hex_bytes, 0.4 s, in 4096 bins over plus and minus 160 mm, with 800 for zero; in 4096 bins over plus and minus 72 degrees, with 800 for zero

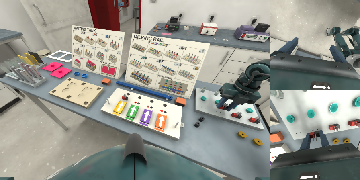R 421 410 291, 0 100 0, 93 0 -37, 31. L -472 268 106, 0 100 0, 98 0 -19, 110. Base. Head 0 45. Camera 474, 0 71 70, 100 0 0

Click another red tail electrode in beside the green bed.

7324F2700800800800CF0800800800800800800000800800800800800
